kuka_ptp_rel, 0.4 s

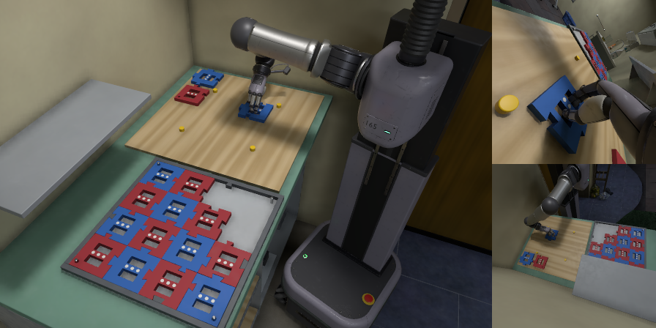R joints 116 67 -80 100 -97 99 -7, 26 -463 850, 14 -2 -99, 92 37 12, 18, tips 13 30 105, 17 61 106, 4 61 105, -8 34 54. Torso joints 767. Base. Camera 926 250 1655, -55 -47 -69, -65 76 0

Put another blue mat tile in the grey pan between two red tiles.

PTP_REL {A1 0.01, A2 0.06, A3 0.26, A4 -0.08, A5 0.04, A6 -0.26, A7 0.06}
GRIP(18.0)
